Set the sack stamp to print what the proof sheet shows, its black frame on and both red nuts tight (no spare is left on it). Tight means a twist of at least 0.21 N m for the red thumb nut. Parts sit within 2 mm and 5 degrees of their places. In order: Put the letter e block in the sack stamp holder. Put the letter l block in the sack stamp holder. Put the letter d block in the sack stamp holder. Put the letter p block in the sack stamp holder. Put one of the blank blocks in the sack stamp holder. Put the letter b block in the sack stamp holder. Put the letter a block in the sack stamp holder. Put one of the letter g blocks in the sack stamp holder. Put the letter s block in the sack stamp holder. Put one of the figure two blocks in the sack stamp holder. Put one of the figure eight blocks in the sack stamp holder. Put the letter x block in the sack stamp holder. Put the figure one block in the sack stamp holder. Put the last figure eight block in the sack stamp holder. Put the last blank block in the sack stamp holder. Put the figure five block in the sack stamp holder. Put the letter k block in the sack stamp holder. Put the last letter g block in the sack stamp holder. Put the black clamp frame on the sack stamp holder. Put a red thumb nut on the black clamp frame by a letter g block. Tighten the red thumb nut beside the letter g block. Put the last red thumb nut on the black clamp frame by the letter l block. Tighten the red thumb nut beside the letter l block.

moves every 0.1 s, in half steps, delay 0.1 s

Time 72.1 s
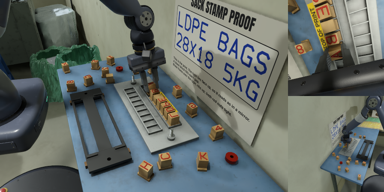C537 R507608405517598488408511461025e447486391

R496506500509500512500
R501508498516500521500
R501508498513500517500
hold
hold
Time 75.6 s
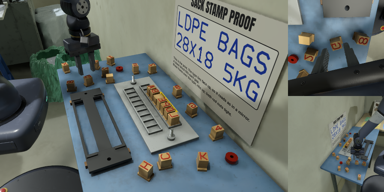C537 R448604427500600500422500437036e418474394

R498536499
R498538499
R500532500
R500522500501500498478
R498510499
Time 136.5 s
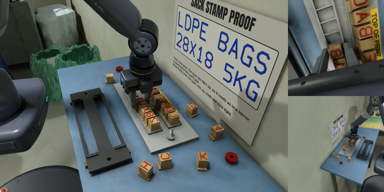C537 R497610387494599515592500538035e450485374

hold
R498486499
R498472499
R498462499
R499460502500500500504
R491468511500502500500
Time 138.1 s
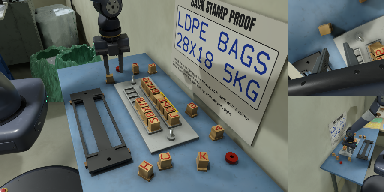C537 R473602424500600502597499523036e429477392

R479508527499502502500
R491502511
R496500502500500500500
hold
hold
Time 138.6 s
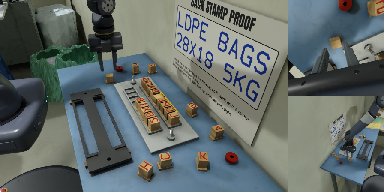C537 R468603431500600500598500520036e428478397

hold
R501498498
R501504498
R501516498
R498528499
R498538499
R500538500
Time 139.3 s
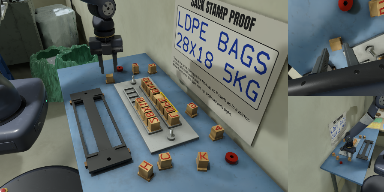C537 R468607431500600500598500520036e430480399

R500528500
R500516500
R499506497
hold
hold
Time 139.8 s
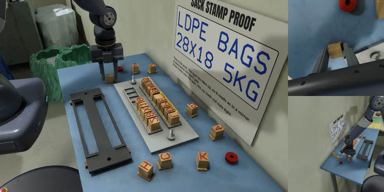C537 R468614431500600500598500520036e434483403

R498498499500500500478
hold
hold
hold
hold
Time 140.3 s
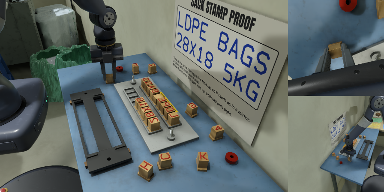C537 R468614431500600500598500520025e434483403

hold
R501492498
R501480498
R499464497
R498450496
R502448492
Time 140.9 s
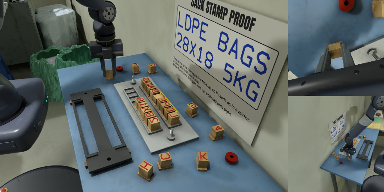C537 R468608431500600500598500520025e432481400

R509454485498498499500
R524464468496496495500
R539478446494494494500
R549492429492490493500
R556498417490488489500
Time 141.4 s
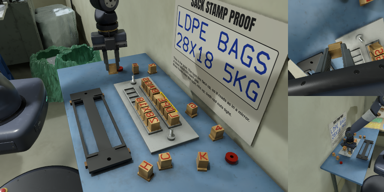C537 R474599422503600497597498524025e427476393

R560498410489486487500
R562498407489486487500
R557498415490488489500
R546502430492490490500
R535502449493492491500
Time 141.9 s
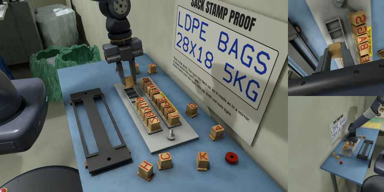C537 R490599400514599490593491536025e431476385

R521502468
R512502484498498496500
R504500493
hold
hold
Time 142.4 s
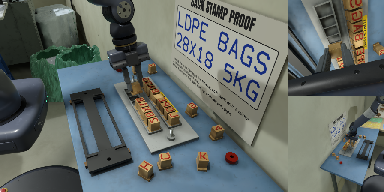C537 R494599393518598487591489539025e433477383

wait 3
R500500500
hold
R500500500
hold
hold
R499514497
R499530497
R501536498
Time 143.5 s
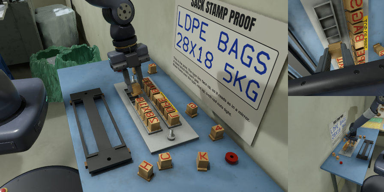C537 R494602394518598488591488539025e434477383

R503530499498500499500
R501522498
R500516500
R495508501
R495504501502500501500
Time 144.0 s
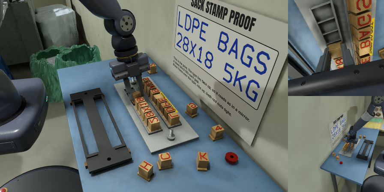C537 R495608394518597487591489539025e440481385

R497506498509500512500
R501508498516500524500
R500506500513500517500
hold
hold
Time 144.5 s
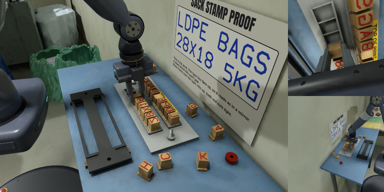C537 R495610393507600494592496538025e444482383

R500502500507500509500
R500504500512500514515
R500504500508500510510
R500502500502500504500
hold
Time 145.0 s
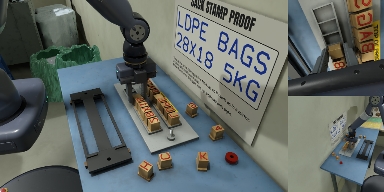C537 R495611394501600499592500538035e446484382

R499496497
R499484497
R498472499
R500460500
R500456500500502500504
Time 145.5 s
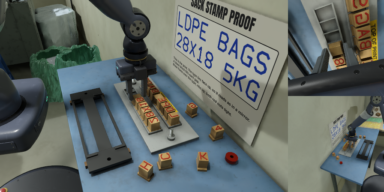C537 R495607393500600499592500538035e444482381

R499466509500510500500
R498482522500522500500
R496492546500542500497
R493496570500560500500
R492498593500578500500
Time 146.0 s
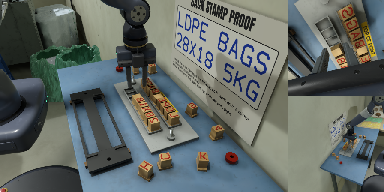C537 R495601401500600499599500515036e440480383

R493500603500588500500
R492498607503592499500
R492496607503592499500
R491498609503594499500
R492506607502590501500
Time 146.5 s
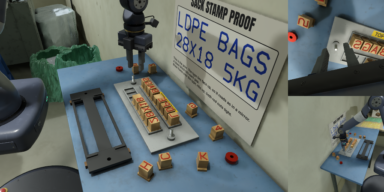C537 R493600430500600499578499438036e440483396

R494510592502578501500
R495512571501562498500
R497510545501542498500
R497508524503526499500
R498504508
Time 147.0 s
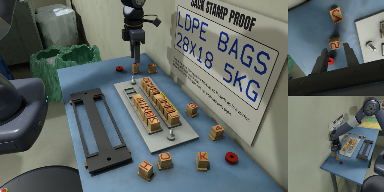C537 R492603450500600499531499405036e442490408

hold
R498498499500500500500
hold
R499498497
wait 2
R499498497
